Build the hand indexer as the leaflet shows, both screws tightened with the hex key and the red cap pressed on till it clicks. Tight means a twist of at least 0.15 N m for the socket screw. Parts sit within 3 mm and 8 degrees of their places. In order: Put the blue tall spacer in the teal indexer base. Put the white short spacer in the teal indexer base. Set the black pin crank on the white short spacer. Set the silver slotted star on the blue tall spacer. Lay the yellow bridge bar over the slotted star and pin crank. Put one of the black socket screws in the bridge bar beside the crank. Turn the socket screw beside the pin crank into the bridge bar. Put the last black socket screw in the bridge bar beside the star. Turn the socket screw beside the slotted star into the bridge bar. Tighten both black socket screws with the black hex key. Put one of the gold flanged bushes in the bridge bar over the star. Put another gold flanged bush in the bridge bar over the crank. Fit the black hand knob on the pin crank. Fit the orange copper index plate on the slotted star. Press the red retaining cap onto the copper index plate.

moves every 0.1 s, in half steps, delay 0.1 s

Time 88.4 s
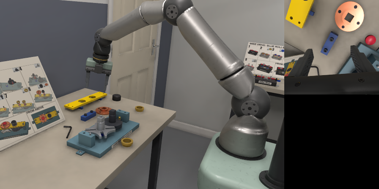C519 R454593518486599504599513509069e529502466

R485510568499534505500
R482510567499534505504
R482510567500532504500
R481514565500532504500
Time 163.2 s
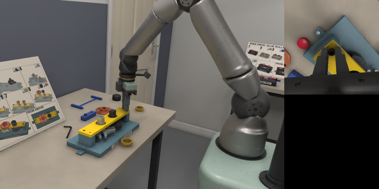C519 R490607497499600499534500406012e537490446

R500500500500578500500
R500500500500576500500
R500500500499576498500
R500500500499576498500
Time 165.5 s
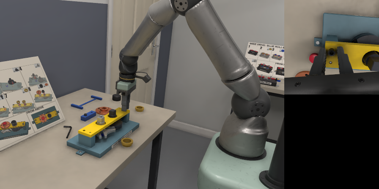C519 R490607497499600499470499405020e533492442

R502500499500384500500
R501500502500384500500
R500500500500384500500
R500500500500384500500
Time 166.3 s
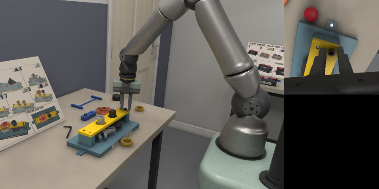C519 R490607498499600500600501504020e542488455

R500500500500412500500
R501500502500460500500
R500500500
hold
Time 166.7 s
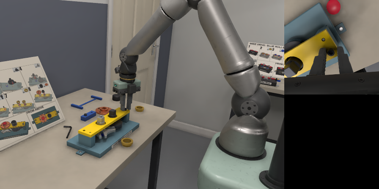C519 R490607498499600500579500561020e545488459

R500500500500500500500
hold
hold
R500500500500500500497
hold
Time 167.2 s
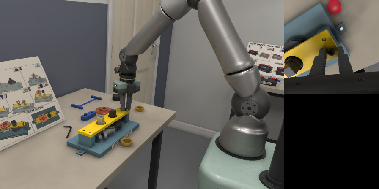C519 R490607498499600500579500562020e545488459

R500500500500500500497
hold
R500500500500500500497
hold
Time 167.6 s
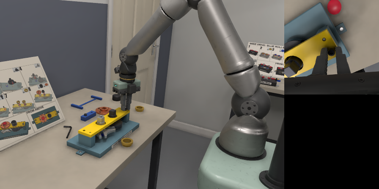C519 R490607498499600500578500562012e545488459

R500500500
R500500500500502500497
hold
R500500500500500500500
hold
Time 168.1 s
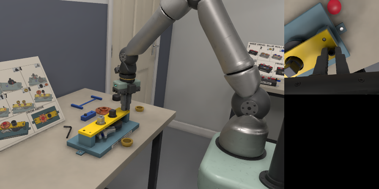C519 R490607498499600500579500562012e545488459

hold
R500500500500518500500
R500500500500550500500
R500500500500570500500
R500500500498576501500
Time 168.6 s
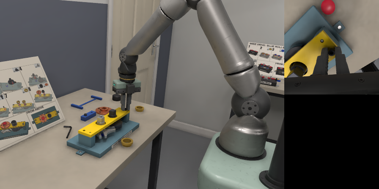C519 R490607497499600500592500540012e544488458

R500500500498578501500
R500500500500576500500
R500500500499576498500
R500500500499578498500
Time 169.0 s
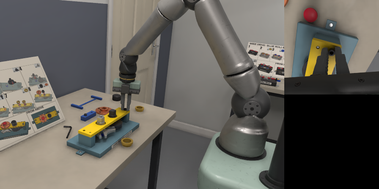C519 R490607497499600500598501482012e541488454

R500500500500578500500
R500500500500576500500
R500500500500576500500
R500500500500576500500
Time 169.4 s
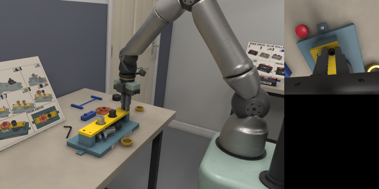C519 R490607497499600500571500429012e539489449

R500500500500578500500
R500500500500578500500
R500500500500576500500
R500500500498576501500
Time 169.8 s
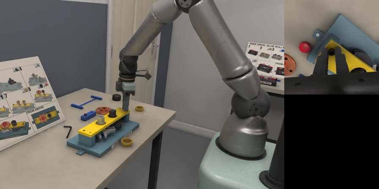C519 R490607497499600500518500402012e536491445

R500500500498576501500
R500500500500576500500
R500500500499578498500
R500500500499578498500
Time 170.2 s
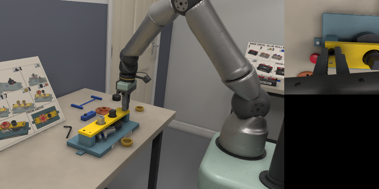C519 R490607497499600500460499408012e532493440

R500500500500576500500
R500500500500558500500
R500500500500496500500
R500500500500476500508
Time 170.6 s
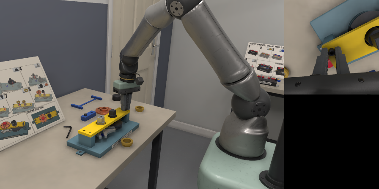C519 R489607497499600500424499435013e529495436

hold
hold
hold
R500500500500500500515
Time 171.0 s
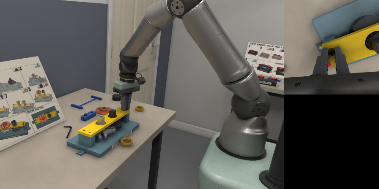C519 R489607497499600500430499428012e530495437

R500500500500500500508
R500500500500500500497
hold
R500500500500500500497
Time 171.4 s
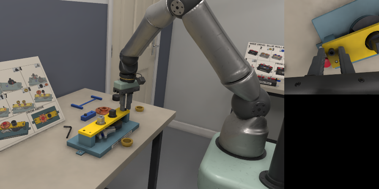C519 R489607497499600500430499428024e530495437

hold
hold
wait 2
R500500500500486500500
R500500500500444500500
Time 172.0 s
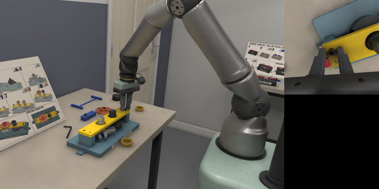C519 R489607497499600499431499427021e530495437

R500500500500408500500
R501500502501394502500
R502500499501392502500
R502498499502406499500
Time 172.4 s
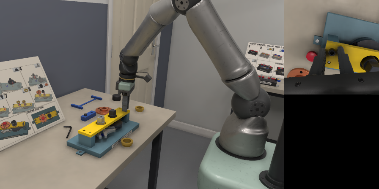C519 R490607497499600499493499400021e533492442

R500500500502448499500
R497500499500484500500
hold
hold
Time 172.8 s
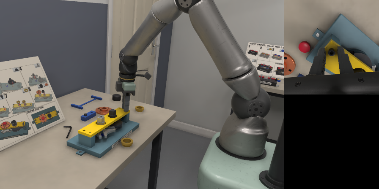C519 R490607497499600500527500404021e536491445

hold
R502500499500500500497
R500500500500500500496
R500500500
R500500500500500500497
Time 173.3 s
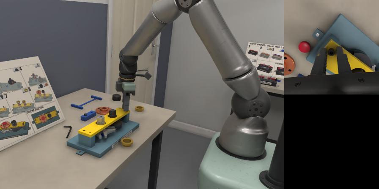C519 R490607497499600500527500404017e536491445

hold
R500500500500500500497
hold
R500500500500500500497
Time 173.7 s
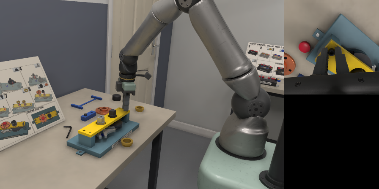C519 R490607497499600500527500404012e536491445

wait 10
R500500500500504500500
R500500500500512500500
R500500500500518500500
R500500500500496500500
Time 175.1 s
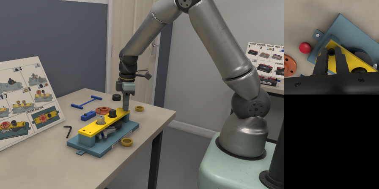C519 R490607497499600500522500402012e535491445

R500500500500486500508
hold
R500500500500500500500
hold
R500500500500500500515
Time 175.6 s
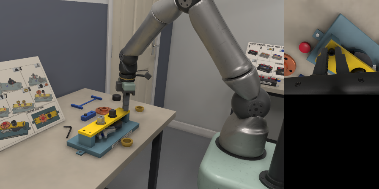C519 R490607497499600500526500403012e535491445

R500500500500500500508
R500500500500500500497
hold
R500500500500500500497
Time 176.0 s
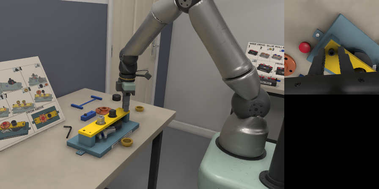C519 R490607497499600500526500403023e535491445

hold
hold
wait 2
R500494500
R500488500500496500500
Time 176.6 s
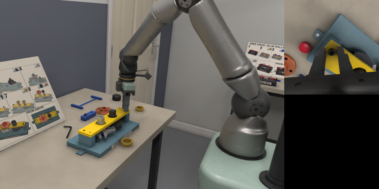C519 R490607497499600500526500403021e535491445

R501480502500494500500
R499476503500492500503
R500472500502492499500
R500472500502492499500
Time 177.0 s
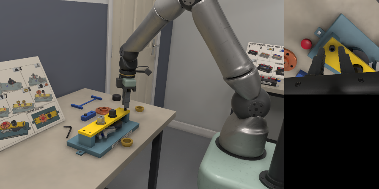C519 R490602497499600500530500405024e538489444

R500476500500494500500
R500484500500496500500
R500492500
hold
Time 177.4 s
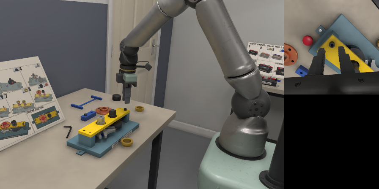C519 R490598497500600501534501406024e541487443

R500500500
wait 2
R494502501500494500500
R485502502500488500500
R477502505500482500500
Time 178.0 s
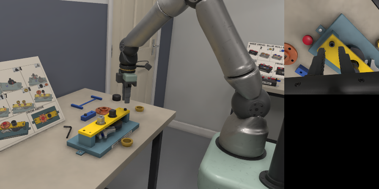C519 R490598497500600501535501406024e540487444

R473502505500478500500
R464504506500472500500
R457506507500466500500
R457504507500464500500
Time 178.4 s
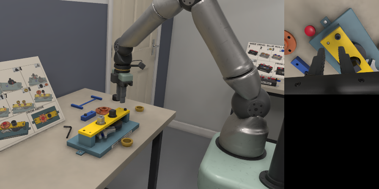C519 R484598498500600501549501413024e537490446

R459504509500464500500
R457504507500464500500
R455506506500466500500
R456504505500466500500
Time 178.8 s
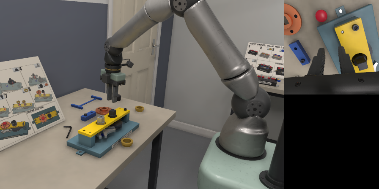C519 R474599500500600500573500432024e532494449

R457504507500464500500
R457506507498464501500
R457506507498464501500
R456506508501464502500
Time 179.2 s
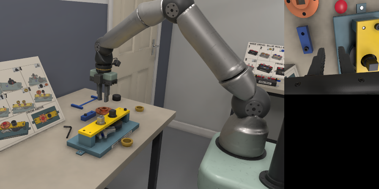C519 R464601502500600500589500455024e527500453

R455504506501464502500
R456504508500466500500
R459508509500466500500
R465524507500472500500
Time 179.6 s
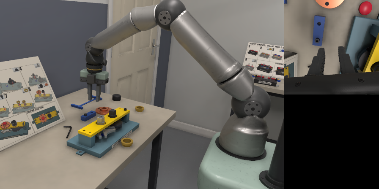C519 R454601504500600500598500481024e522506457

R473538505500480500500
R477542505501482502500
R480542505501484502500
R489544505500490500500
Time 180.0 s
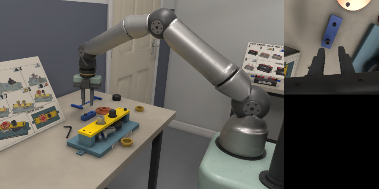C519 R447609505500600500600500499024e517514461

R497546502
R502534499
R502524499
R498512501
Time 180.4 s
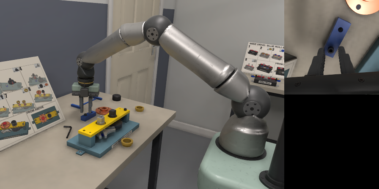C519 R446617506500600500600500504024e514519462

hold
hold
hold
R499504498500500500497
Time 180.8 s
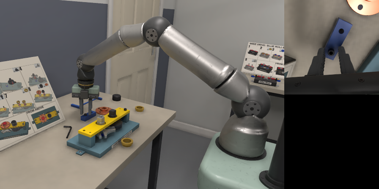C519 R446619506500600500600500504024e514520463

R498508497500500500495
R498508497
R499506498
hold
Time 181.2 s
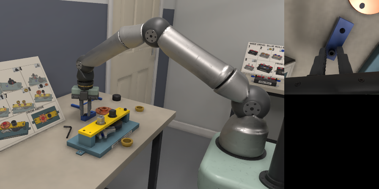C519 R445621505500600500600500504019e513520463

hold
R500502500500500500493
hold
R500502500500500500495
hold
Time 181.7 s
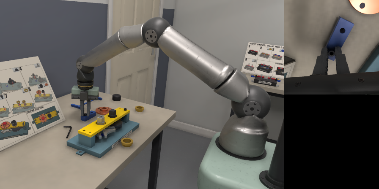C519 R445621505500600500600500504013e513520463

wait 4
R500496500
R500490500
R500480500
R500474500
